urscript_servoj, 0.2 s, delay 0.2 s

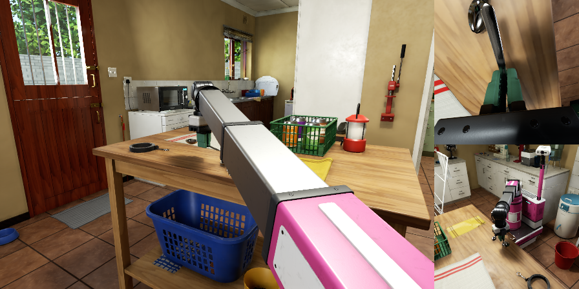R joints -47 103 230 279 0 -103 -32, 640 746 970, 0 0 -100, -98 20 0, 7. Camera -114 213 1186, 82 52 -23, 53 -85 -1
servoj([-0.8156, 1.7966, 0.230, 0.279, 0.0034, -1.7987, -0.5535])
rq_move(236)

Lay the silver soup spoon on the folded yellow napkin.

servoj([-0.7261, 1.8082, 0.207, 0.254, 0.0041, -1.8098, -0.2693])
rq_move(255)
